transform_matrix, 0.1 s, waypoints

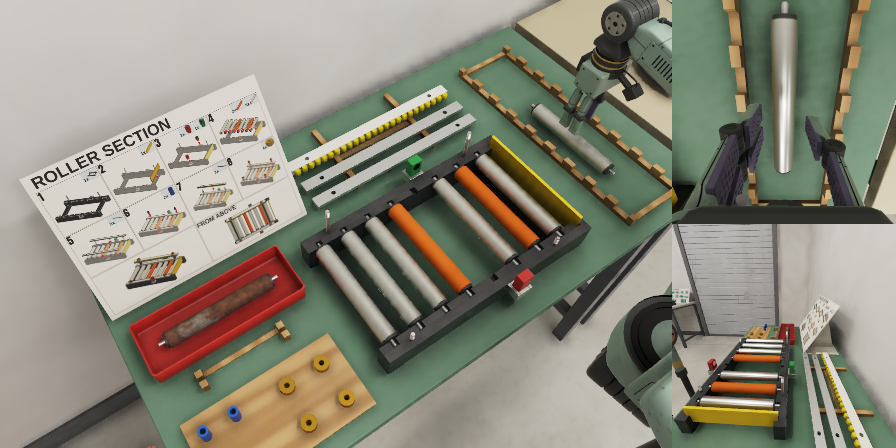R 664 -390 931, 0 0 -100, 0 -100 0, 46. Base. Camera 236 486 1815, 46 -29 -84, -55 -84 -2
matrix: 1.000 0.005 0.001 0.664 0.005 -1.000 0.002 -0.390 0.001 -0.002 -1.000 0.931; gripper: 0.046
base: 0.000 0.000 0.000

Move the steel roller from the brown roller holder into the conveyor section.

matrix: 1.000 0.006 0.005 0.664 0.006 -1.000 -0.003 -0.389 0.005 0.003 -1.000 0.924
base: 0.000 0.001 0.000
